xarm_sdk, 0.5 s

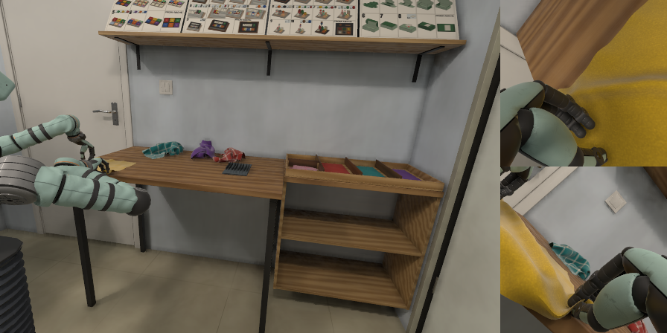R 596 -111 811, 66 0 -75, 75 0 66, 0, tips 8 37 102, 16 41 105, 3 46 105. L 732 88 814, -14 1 -99, -99 1 14, 21, tips 12 -22 104, 18 -56 105, 3 -56 105. Base. Camera -320 -871 1158, 95 13 -27, 15 -99 6
right.set_servo_cartesian([595.8, -111.2, 811.2, 138.9, 0.1, 90.1])
right.set_gripper_position(0)
right.move_thumb(8.3, 37.2, 102.3)
right.move_index(15.7, 41.5, 104.7)
right.move_middle(3.4, 45.9, 104.9)
left.set_servo_cartesian([732.4, 87.7, 814.5, 171.7, 0.3, -90.4])
left.set_gripper_position(225)
left.move_thumb(12.1, -22.2, 104.3)
left.move_index(17.7, -55.9, 104.8)
left.move_middle(3.3, -56.5, 105.0)
base.move(0.0, 0.0, 0.0)

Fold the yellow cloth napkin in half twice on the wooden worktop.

right.set_servo_cartesian([596.0, -111.4, 810.9, 138.9, 0.1, 90.1])
right.move_thumb(15.2, 51.0, 96.0)
right.move_index(16.4, 30.4, 99.6)
right.move_middle(3.8, 39.7, 102.0)
left.set_servo_cartesian([744.9, 79.3, 813.5, 171.8, 0.3, -90.3])
left.set_gripper_position(244)
left.move_thumb(12.2, -22.0, 104.4)
left.move_index(17.8, -58.5, 105.4)
left.move_middle(3.3, -56.7, 105.2)
